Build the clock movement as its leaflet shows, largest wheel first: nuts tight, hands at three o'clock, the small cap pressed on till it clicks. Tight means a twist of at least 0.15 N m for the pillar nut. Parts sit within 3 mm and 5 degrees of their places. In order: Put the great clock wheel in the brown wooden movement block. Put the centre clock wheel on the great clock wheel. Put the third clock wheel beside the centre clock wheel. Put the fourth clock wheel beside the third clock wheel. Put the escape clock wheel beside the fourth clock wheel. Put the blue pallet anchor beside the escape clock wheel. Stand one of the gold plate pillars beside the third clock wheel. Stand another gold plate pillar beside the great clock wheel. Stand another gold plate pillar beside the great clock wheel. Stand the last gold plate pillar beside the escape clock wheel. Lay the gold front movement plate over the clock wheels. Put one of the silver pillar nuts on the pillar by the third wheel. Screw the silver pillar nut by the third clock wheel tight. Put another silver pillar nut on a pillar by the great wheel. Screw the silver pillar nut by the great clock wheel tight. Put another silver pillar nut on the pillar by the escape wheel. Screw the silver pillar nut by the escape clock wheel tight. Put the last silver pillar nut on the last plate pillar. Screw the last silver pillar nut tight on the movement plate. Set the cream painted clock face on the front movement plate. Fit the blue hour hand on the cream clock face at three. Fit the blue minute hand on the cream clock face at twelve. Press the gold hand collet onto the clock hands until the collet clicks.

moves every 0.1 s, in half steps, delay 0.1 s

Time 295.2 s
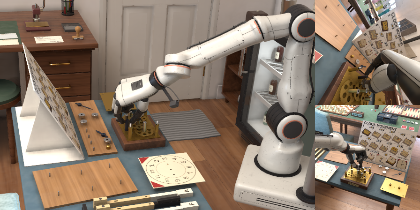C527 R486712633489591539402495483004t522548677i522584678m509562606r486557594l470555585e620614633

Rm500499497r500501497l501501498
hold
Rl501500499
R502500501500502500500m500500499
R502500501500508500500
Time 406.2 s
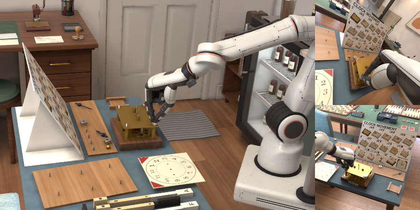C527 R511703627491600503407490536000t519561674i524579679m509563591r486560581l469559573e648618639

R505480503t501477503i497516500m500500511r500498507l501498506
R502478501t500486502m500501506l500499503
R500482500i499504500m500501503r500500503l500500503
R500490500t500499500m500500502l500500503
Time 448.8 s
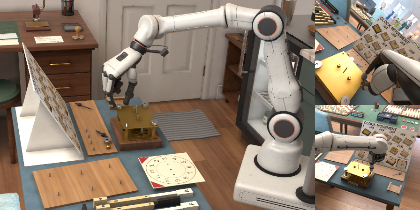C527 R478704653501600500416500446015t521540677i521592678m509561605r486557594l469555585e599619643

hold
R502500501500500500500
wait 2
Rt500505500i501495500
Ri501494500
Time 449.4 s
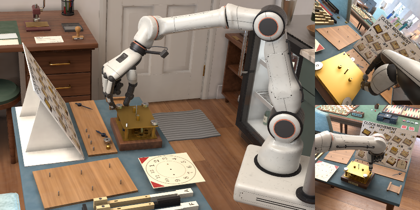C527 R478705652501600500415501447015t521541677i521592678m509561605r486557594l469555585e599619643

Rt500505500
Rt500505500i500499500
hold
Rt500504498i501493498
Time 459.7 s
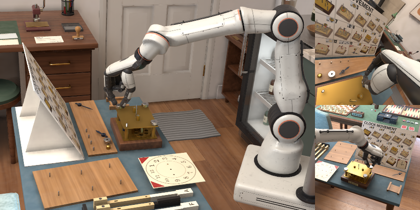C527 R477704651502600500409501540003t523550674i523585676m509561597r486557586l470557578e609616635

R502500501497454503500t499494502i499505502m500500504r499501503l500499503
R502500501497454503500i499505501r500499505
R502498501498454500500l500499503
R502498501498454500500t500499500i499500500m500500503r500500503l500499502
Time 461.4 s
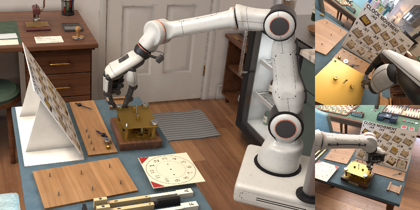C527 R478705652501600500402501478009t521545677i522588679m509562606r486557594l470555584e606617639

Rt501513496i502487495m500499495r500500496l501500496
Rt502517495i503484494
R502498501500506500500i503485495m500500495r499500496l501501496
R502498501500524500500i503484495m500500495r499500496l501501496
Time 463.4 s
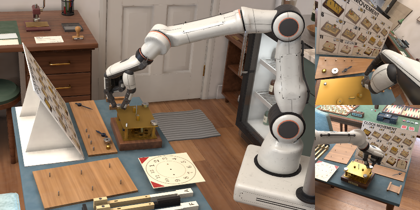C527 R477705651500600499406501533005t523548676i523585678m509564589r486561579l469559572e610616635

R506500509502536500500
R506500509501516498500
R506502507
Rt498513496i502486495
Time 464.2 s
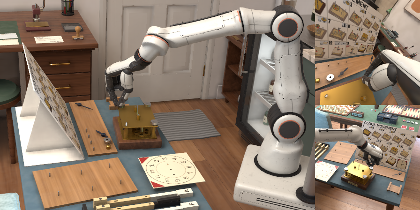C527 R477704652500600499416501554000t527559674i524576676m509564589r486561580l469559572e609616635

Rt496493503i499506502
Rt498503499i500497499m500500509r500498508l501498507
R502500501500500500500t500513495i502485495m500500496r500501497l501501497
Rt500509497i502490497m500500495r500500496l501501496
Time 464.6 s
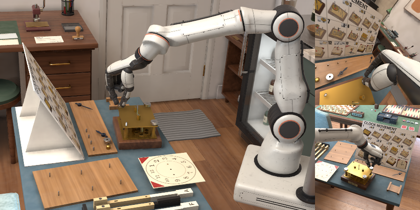C527 R478703652501600499416501554000t522556676i523579677m509562604r486557592l470555583e609616635

Rt500506498i501494498
R502494500t500502499i501498499l501500500
R502486500t499492501i499507501m500500503r500500503l500500502
R502478500t499484501i498514501m500499505
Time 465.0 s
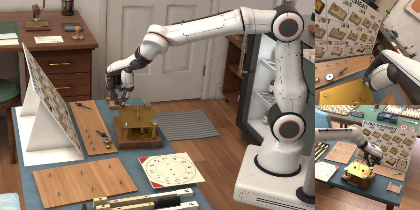C527 R478703652501600499416501554000t522556675i524579677m509562600r486557589l470556580e609616635

R502478501t499483502i497515502r500500503l500500503
R502486501m500500503r500500503l500500503
Ri499504500
Rl500499501
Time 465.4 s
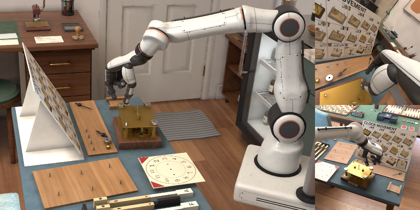C527 R478699652501600499416501554016t521539677i521593678m509562605r486557593l470556584e610616635

hold
Rt500502500i500499500
R502500501500492500500
R503500503500482500500
R505502505500474500500
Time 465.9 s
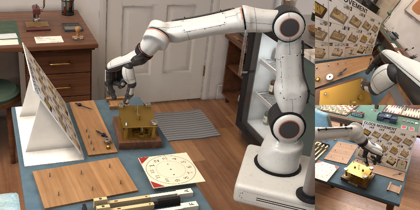C527 R478699652501600500413501550015t521540677i522592678m509562605r486557594l470555584e610616635

R507504504498468500500
R508506506498466500500
R506506507498466500500
R506510507499470502500
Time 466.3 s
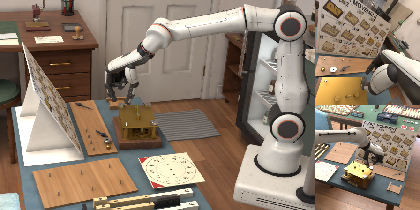C527 R479701653502600500404502528015t521541677i522592678m509562605r486557594l470555584e612615636

R504516507499476502500
R503518503498486500500
R502514501
R502508500
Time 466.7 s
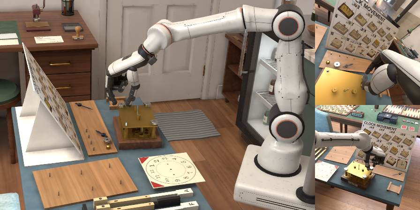C527 R479704654501600500401501513015t521541677i522592678m509562605r486557594l470555584e611616637

hold
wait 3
Rt500503500i500498500
Rt500506500i500495500
hold
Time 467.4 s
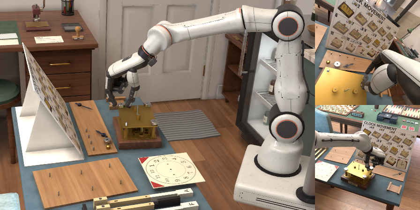C527 R479705654501600499401501514013t521542677i522591678m509562605r486557594l470555584e611616637

Rt500506500i500495500
R502498501t500504499i500497499
Rt501511497i502490497m500500497r500500497l501501498
Rt502518494i503483494m500499495r500500496l501501496
Rt502521493i503480493r500500496
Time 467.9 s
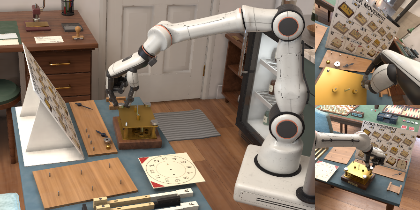C527 R479705654501600499401501514008t522546677i522588678m509562604r486557592l470556583e611616637

R502498500500502500500m500500495r500500496l501501496
R502498501500516500500t501518495i502483495m500500495r500500496l501501497
R502500501500534500500t501512497i502489497r500500496l501501497
R502500501502538500500t501510498i501491498m500500496r499501496l500501497
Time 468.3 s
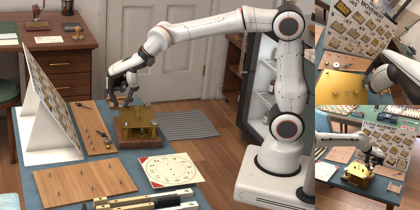C527 R479705654501600499402501519007t521546677i522587678m509562598r486557588l471557579e611616636

R502500501502522500500t502512497i501488497m500500496r499501496l500500497
Rt503514496i502486496m500500496r499501496l500500497
Rt503516495i502484495m500500496r500501496l500501497
Rt504518494i503482494m500501497
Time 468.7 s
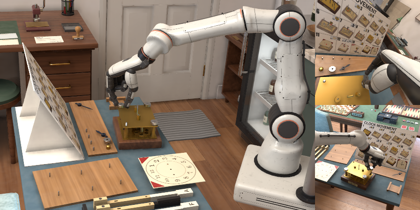C527 R479705654501600499406501535007t520547677i522587678m509562593r486558583l470558575e611615636

R502500500500506500500t503520494i503480494m500501497r500502498l500501498
R502500501500520500500m500502498l500501499
R502500501500526500500t503518495i502483495r499502499
R502500500502516500500t504519494i503481493r499502499
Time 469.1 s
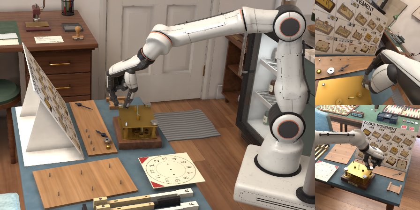C527 R479705654501600499409501541007t520547676i523587678m509563590r486559580l469559572e611616635

hold
hold
R502500501500500500500i502481494
R502500500500506500500
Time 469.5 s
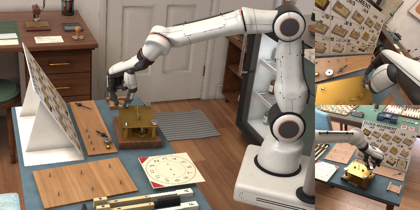C527 R479705654501600500412501548007t520547676i523587678m509564589r485561579l469560572e611616635

R502500500500520500500
R502500501500526500500
R502500501500516502500t507519494
hold
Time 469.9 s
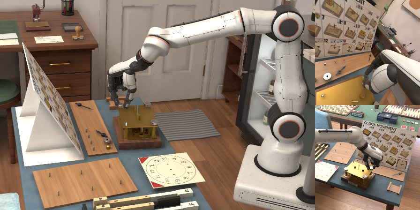C527 R479705654501600499419501559006t518548676i522587678m509564589r485561579l469560572e609616635

hold
R502500501500516498500
R502500501500530500500
R502500500500522500500
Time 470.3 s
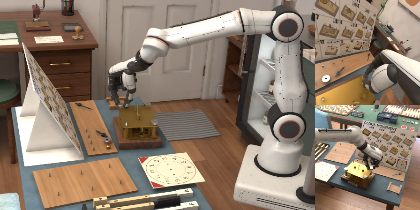C527 R479705654501600499424501565006t518548676i522587678m509564589r485561579l469560572e609616634

Rt509519495
hold
hold
R502500501502518500500t511519494
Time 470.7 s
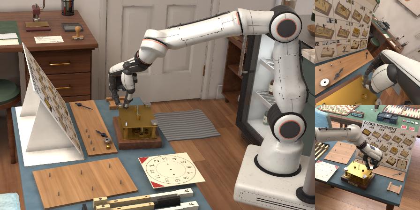C527 R479705654501600499428501570006t518548676i522587678m509564589r485561579l469560572e607616634

R502500501502530500500
R502500500500522500500
hold
hold
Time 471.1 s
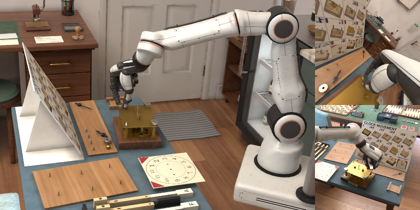C527 R479705654500600499438501579007t518547676i523587678m509564589r485561579l469560572e605617634

Rt509515496i501486496
Rt503505499i500495499
Rt500499500i500501500
Rt500499500i500501500
Rt501498500i500501500
Rt501497500i500501500
Rt502493500i500504499m500499502r500499502l500499502
Rt503492500i499505499m500501505
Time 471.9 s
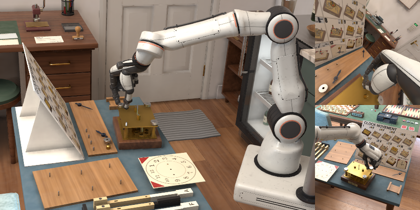C527 R479705654501600499439501579011t517545676i522590679m509564589r485561579l469560572e604617634

Rt504493501m500499506r500497508l501497507
Rt504495501i499501500m499498511r500498506l502496506
Rm499498509l501498507
Rt503498500i500498500m499501506r500500503l501499505
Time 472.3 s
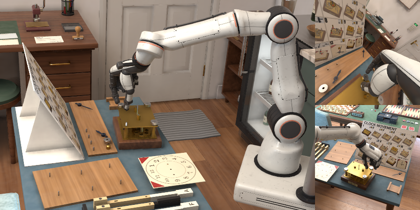C527 R479705654501600499439501579019t521538677i521595678m509562599r486558587l470555579e604617634

Rt502499500m500500503r500500503l500501504
Rm500500503r500500503l501500503
Rt501501500m500500503r500500503
Rt499500500r500499504
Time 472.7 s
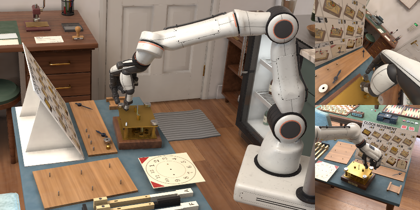C527 R479705654501600499439501579019t523537676i522594678m509561604r486558591l470556584e604617634

R502494501t499506499i500494499m500501500r500499501l500500499
R502488501t500512497i502489497m500500496r500500496l501500496
R500478502t501515496i502486496m500500495r500500496
R500470500500498500500t499497501i499505501m500500502r500500502l500500502
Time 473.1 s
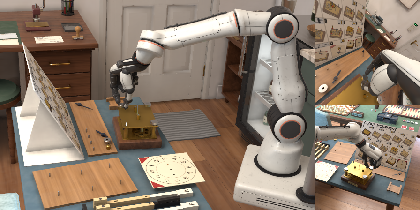C527 R479704654501600499439501579008t522545675i523588676m509562602r486557590l470555582e605617634

R501456498500486500500m500500503r500500503l500500503
R501444496500470502500i498510503r500500503
R500440492500462502500m500500502r500500502
R499444488500462500500
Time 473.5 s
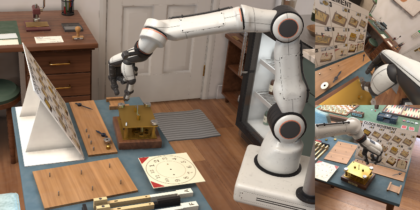C527 R479695653500600500431501572016t521540676i522593678m509562604r486557593l470555584e608616634

R498450484500462500500r500500501
R497454478499462502500
R493460473499462502500
R492466469499462502500
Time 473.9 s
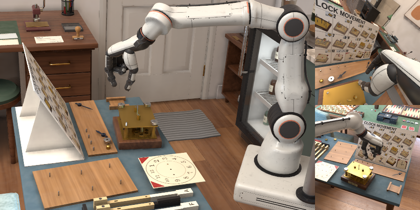C527 R478684649500600501411500545017t521539676i522594678m509562605r486557594l470555584e613615634

R491476465498462500500
R493484463498462500500
R490492459499462502500
R490500461497462503500
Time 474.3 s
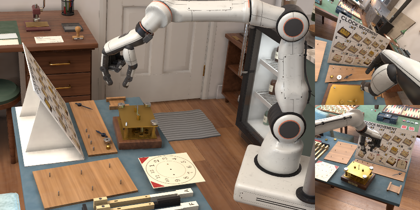C527 R476679641500600501402500517017t521539676i522594678m509562605r486557594l470555584e613615634

R491510463496462501500
R493518465496462501500
R494526467496464501500
R495528470496462501500
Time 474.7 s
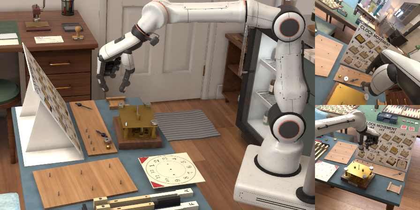C527 R473682633499600501401499488017t521539676i522594678m509562605r486557594l470555584e610616635

R494532475496462501500
R495534479496462501500
R497538478496462501500
R498540482498464500500
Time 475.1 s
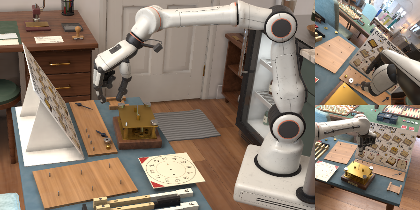C527 R472689627499600500408499460017t521539676i522594678m509562605r486557594l470555584e605617636

R498544484498462500500
R499544486496462501500
R500544490496462501500
R500546492498462500500
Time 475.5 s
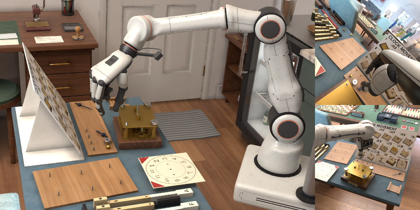C527 R471698623498600499424498436017t521539676i522594678m509562605r486557594l470555584e597619637

R500550492498462499500
R500552494498462499500
R501554496498464499500
R501550498498466500500
